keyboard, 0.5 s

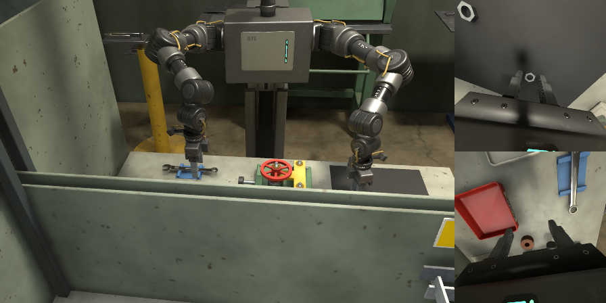R -139 870 1076, 0 100 0, 14 0 99, 72. L 423 997 1064, 0 100 0, 12 0 -99, 33. Camera 1019, -2 60 80, 100 4 0

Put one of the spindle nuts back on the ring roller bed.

L> f4 x33
